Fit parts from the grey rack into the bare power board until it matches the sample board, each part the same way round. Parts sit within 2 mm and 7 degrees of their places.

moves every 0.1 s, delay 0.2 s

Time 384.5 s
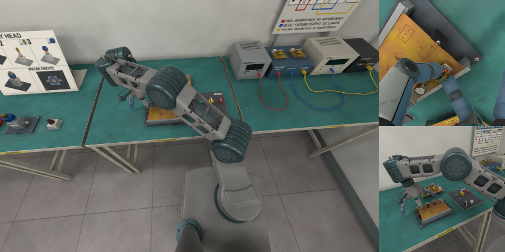C560 R452646370522598502493499600006t500488658i612500648m500513658r389500648e485577326

hold
R501501500
R500501500
R500501500
R500501500
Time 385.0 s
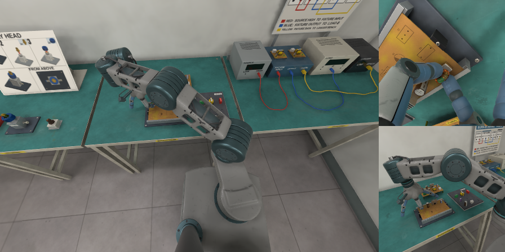C560 R452646370522598502493499600006t500488658i612500648m500513658r389500648e485577326

R500501500
R500501500
hold
R501501500
hold
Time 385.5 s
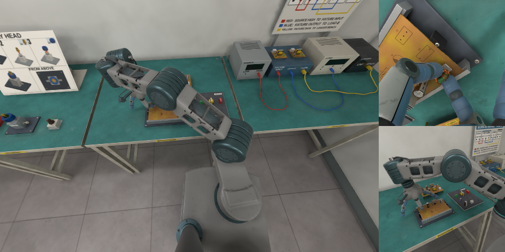C560 R452647370522598502493499600006t500488658i612500648m500513658r389500648e485578326

hold
Rt500503499m500494497
R500500500t500501500m500498499
Rt500499500m500501500
Rt500497500m500503500
Rt500495500m500505500
Rt500494499i506500496m500506499r494500496
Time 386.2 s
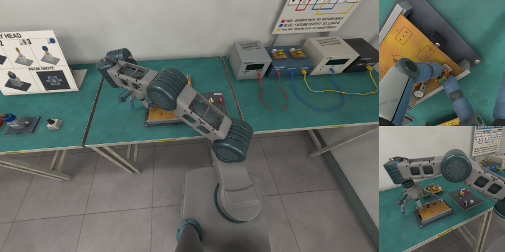C560 R452647370522598502493499600009t500487658i612500648m500515658r389500648e485578326

Rt500496499i509500493m500503499r491500493
Ri509500493m500501500r490500493
Ri507500494r493500494
Rm500499500
R500499500r498500498
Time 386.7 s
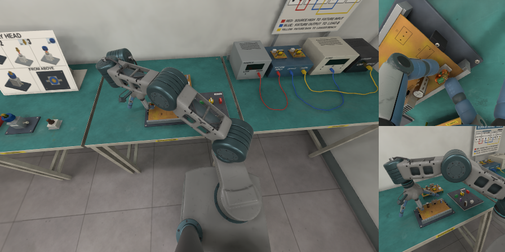C560 R452647370522598502493499600019t500481657i621500641m500519658r378500640e485578326

R500496500t500501500i502500499
R500494500
R500491500
R500490500
R500490499
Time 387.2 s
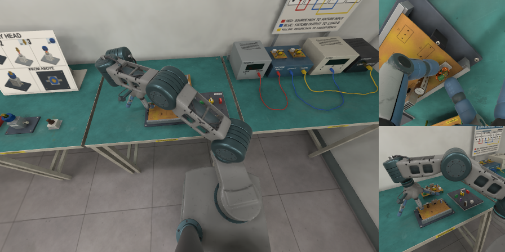C560 R452645370522598502493499600017t500482657i624500638m500518657r377500639e485576326

R501491499
hold
R500498500
hold
hold
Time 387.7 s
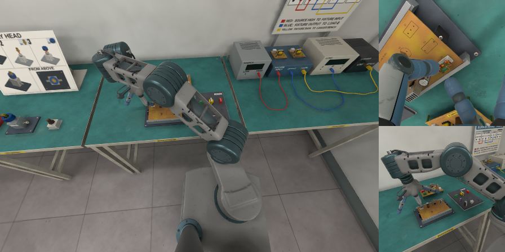C560 R452641370522598502493499600017t500482657i624500638m500518657r377500639e484572325

R501500500
hold
hold
R503498500t500489500m500510500
R506495501
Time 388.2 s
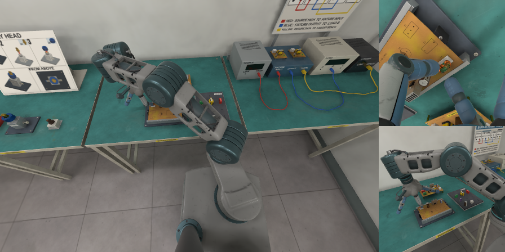C560 R452641370522598502493499600017t500482657i624500638m500518657r377500639e484572325

R511492502500500501500t500492500
R516491502500499502500
R522492503500499502500
R526493504499500502500
R529496504499500503500
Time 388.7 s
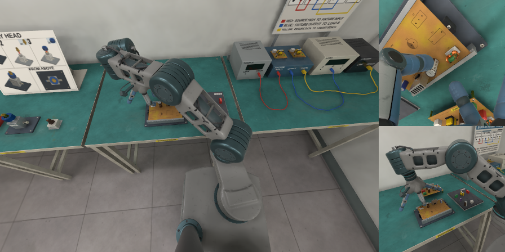C560 R459638371520598503492499600038t500472657i624500638m500528658r377500639e492570325

R533499504499500503500
R537500504500500503500
R537500505500500503500
R540500505499500502500
R543500506499500502500
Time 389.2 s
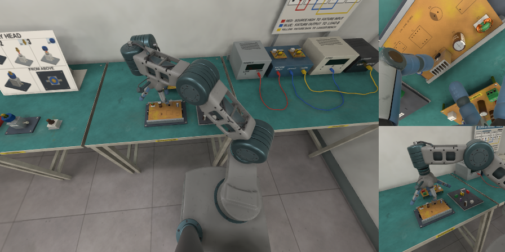C560 R476637373514599503492499600038t500472657i624500638m500528658r377500639e511572326

R543500506499500503500
R544500506499500503500
R543500506499500503500
R542501506
R541500505500500502500
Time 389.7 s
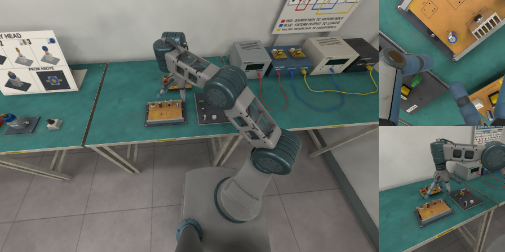C560 R499637376509600501491499600038t500472657i624500638m500528658r377500639e529575324

R539500505500500503500
R537501505499500503500
R535502505499500503500
R531504504
R528506503500500502500
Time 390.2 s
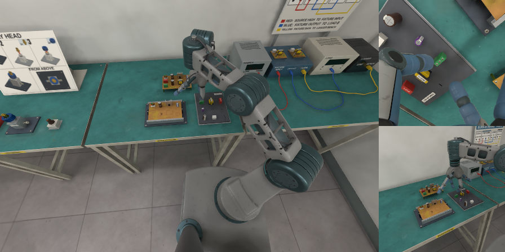C560 R519637379505600501491500600038t500472657i624500638m500528658r377500639e543579321

R522508503499500502500
R518508502499500502500
R513508502500500502500
R509508501
R504508500
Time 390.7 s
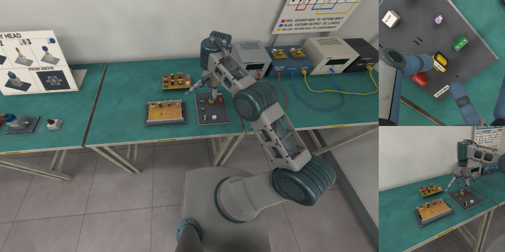C560 R530641380501600500491500600038t500472657i624500638m500528658r377500639e550584320

R501508500
R500505500
R500503500
hold
R500501500
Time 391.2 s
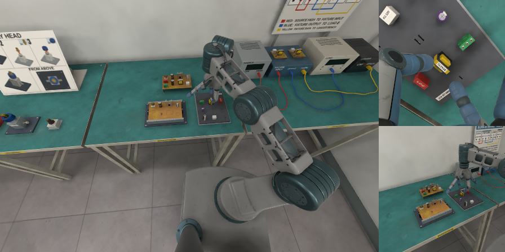C560 R531644380501600500491500600038t500472657i624500638m500528658r377500639e550588319

hold
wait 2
R500501500
R500503500
R500505499
R500507499
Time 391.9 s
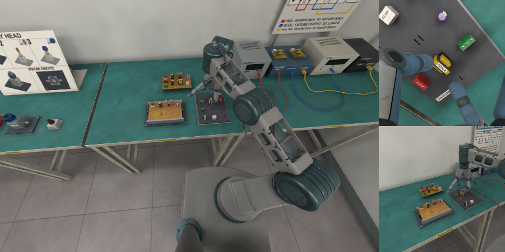C560 R531645380501600500491500600038t500472657i624500638m500528658r377500639e550589319

R500508499
R499508500
R499508500
R500508500
R500506499499500501500
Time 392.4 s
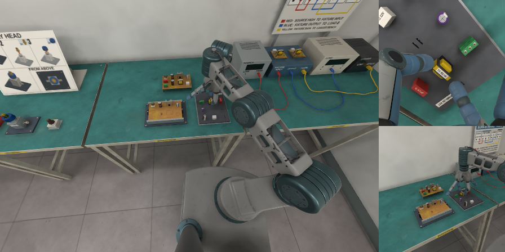C560 R531649380501600500491500600038t500472657i624500638m500528658r377500639e549593319

R500505499
hold
hold
hold
Rt500505500m500495500
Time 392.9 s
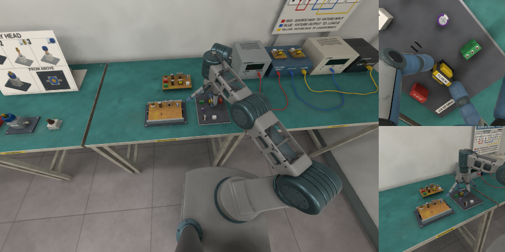C560 R531651380500600499491501600038t500472657i624500638m500528658r377500639e550595319

hold
Rt500505500m500495500
Rt500505500m500495500
Rt500505500m500498500
Rt500502499i499500501m500495498
Rt500503497i496500503m500493496r503500503
